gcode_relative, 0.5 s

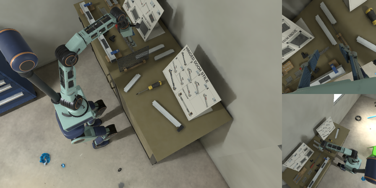R 574 169 239, 30 1 -95, -35 -93 -12, 73. Base. Camera 234 -600 1355, 16 33 -93, 88 -47 -1

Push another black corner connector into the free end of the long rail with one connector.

G91 G1 X10.2 Y102.9 Z-43.3 A-4.2 B-0.9 C8.0 S72.8
